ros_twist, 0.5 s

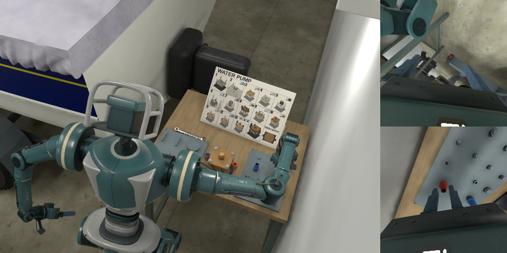R 425 -570 865, 0 0 -100, -63 78 0, 26. L 82 390 557, 61 -46 -64, 18 87 -46, 110. Base. Camera -761 -391 2283, 67 15 -72, 27 -96 6

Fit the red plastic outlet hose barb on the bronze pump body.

right_twist: {linear: {x: 0.001, y: 0.000, z: -0.031}, angular: {x: 0.00, y: 0.00, z: 0.00}}
right_gripper: {position: 0.026}
left_twist: {linear: {x: 0.000, y: 0.000, z: 0.000}, angular: {x: 0.00, y: 0.00, z: 0.00}}
left_gripper: {position: 0.110}
cmd_vel: {linear: {x: 0.000, y: 0.000}, angular: {z: 0.000}}
